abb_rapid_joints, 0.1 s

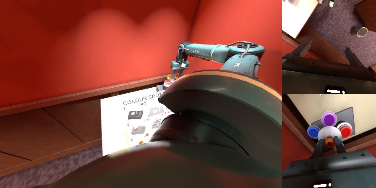R joints 70 100 -83 72 -84 80 -162, 263 -698 174, -2 -1 -100, 72 69 -2, 36. L joints 128 34 -94 85 -59 110 -124, 435 165 490, 0 0 -100, 0 100 0, 110. Torso joints 499. Base. Head -50 44. Camera 82 -63 580, 46 -55 -70, -77 -64 0
T_ROB_R: MoveAbsJ [69.7,99.9,-83.0,71.9,-83.8,79.7,-161.9], vmax, fine, tool0;
T_ROB_R: g_MoveTo 36.2;
T_ROB_L: MoveAbsJ [128.0,34.0,-93.7,85.1,-59.2,109.6,-124.5], vmax, fine, tool0;
T_ROB_L: g_MoveTo 110.0;
Set_torso [498.6];
Set_base [0.0,0.0,0.0];
Set_head [-50.0,44.2];

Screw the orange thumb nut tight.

T_ROB_R: MoveAbsJ [69.7,99.9,-83.0,71.9,-83.7,79.7,-161.7], vmax, fine, tool0;
T_ROB_R: g_MoveTo 0.2;
Set_base [0.0,0.1,0.0];
